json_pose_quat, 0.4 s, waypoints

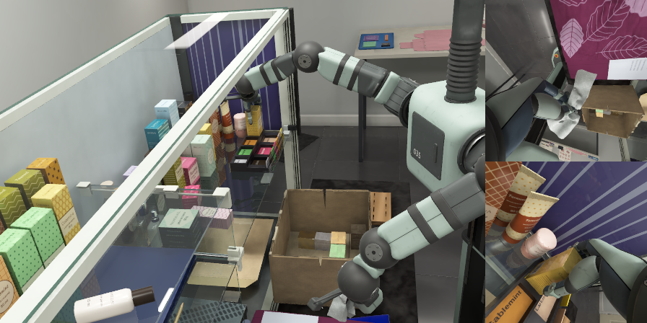R 434 -662 409, -7 -8 -99, -35 -93 9, 70, tips 13 -3 104, 17 81 106, 3 79 106, -11 80 102. L 416 224 360, 4 -93 -36, 56 -28 78, 0, tips 10 -36 104, 19 -41 105, 3 -42 107, -10 -38 102. Base. Camera 702 966 1093, -11 -88 -46, -98 19 -11
{"right": {"position": [0.434, -0.662, 0.409], "rotation": [0.044, 0.983, -0.177, -0.025], "gripper": 0.070, "thumb": [0.013, -0.003, 0.104], "index": [0.017, 0.081, 0.106], "middle": [0.003, 0.079, 0.106], "ring": [-0.011, 0.080, 0.102]}, "left": {"position": [0.416, 0.224, 0.360], "rotation": [0.547, 0.785, 0.251, -0.148], "gripper": 0.000, "thumb": [0.010, -0.036, 0.104], "index": [0.019, -0.041, 0.105], "middle": [0.003, -0.042, 0.107], "ring": [-0.010, -0.038, 0.102]}, "base": [0.000, 0.000, 0.000]}

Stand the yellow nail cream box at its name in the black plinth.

{"right": {"position": [0.432, -0.661, 0.413], "rotation": [0.045, 0.983, -0.177, -0.024], "gripper": 0.072, "index": [0.018, 0.081, 0.106], "middle": [0.003, 0.082, 0.106], "ring": [-0.011, 0.082, 0.102]}, "left": {"thumb": [0.017, -0.063, 0.088], "index": [0.015, -0.024, 0.096], "middle": [0.004, -0.029, 0.099]}}
